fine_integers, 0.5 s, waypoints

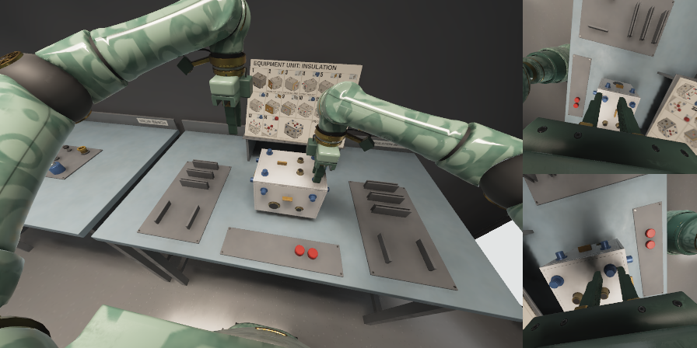R 509 -83 208, 0 0 -100, -100 -1 0, 28. L 506 149 347, 0 1 -100, 100 1 0, 28. Base. Camera 128 14 574, 69 12 -71, 18 -98 0
50884,-8269,20826,22261,-22111,14,2804,50567,14938,34651,-22081,-22243,-142,2785,0,0,0

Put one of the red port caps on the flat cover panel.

45168,-7859,23283,22334,-22053,135,4404,50563,14966,34650,-22191,-22312,-90,2785,-28,1,-1
